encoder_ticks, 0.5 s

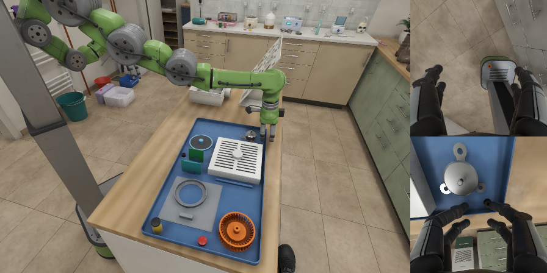R joints 42 48 6 34 156 97 74, 560 -601 27, 17 -3 -99, 82 56 12, 37, tips 18 -25 146, 18 27 147, -18 25 147, -18 -25 147. L joints 14 -37 63 87 59 -147 136, 373 267 56, 0 0 -100, 0 -100 0, 126, tips 18 74 147, 18 -74 147, -18 -74 147, -18 74 147. Torso joints 790. Base. Camera -90 -942 581, 51 58 -64, 76 -65 1
2529,2599,2122,2436,3824,3148,2887,37,18,-25,146,18,27,147,-18,25,147,-18,-25,147,2202,1626,2760,3037,2725,374,3594,126,18,74,147,18,-74,147,-18,-74,147,-18,74,147,790,0,0,2048

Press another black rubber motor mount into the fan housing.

2544,2566,2149,2462,3803,3179,2860,30,18,-25,146,18,21,146,-18,25,147,-18,-25,147,2202,1626,2760,3036,2725,374,3594,126,18,74,147,18,-74,147,-18,-74,147,-18,74,147,790,0,0,2048
